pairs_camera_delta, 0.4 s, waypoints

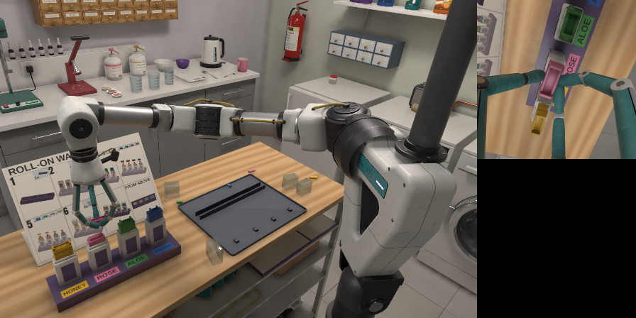R -373 169 918, -5 86 50, 44 47 -77, 13, tips 0 -23 199, 8 4 197, -3 6 199. Base. Camera 811, 6 -87 -49

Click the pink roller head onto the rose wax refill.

position x=-17 y=+20 z=-1 rotation rx=+0.0 ry=-0.3 rz=+0.5 grip=-13 thumb thumb_x=+0 thumb_y=+13 thumb_z=-3 index index_x=-2 index_y=-5 index_z=-2 middle middle_x=+2 middle_y=-11 middle_z=-3 | base forward=+0 left=+0 turn_left=+0.0
